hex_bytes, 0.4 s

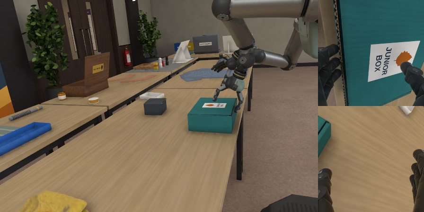R 339 292 1433, -56 74 36, -6 -47 88, 126, tips 0 -76 145, 23 74 147, 0 74 147, -23 74 147. L 306 378 1164, -37 92 16, -85 -40 35, 99, tips 0 59 145, 23 -58 146, 0 -58 146, -23 -58 146. Base. Camera 480, -3 30 96, 100 9 0

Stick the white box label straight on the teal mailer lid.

8008008008008008000008008008008008008008008008008008008007EA8C684B800800800369800800800800817803800800800800800800800800800
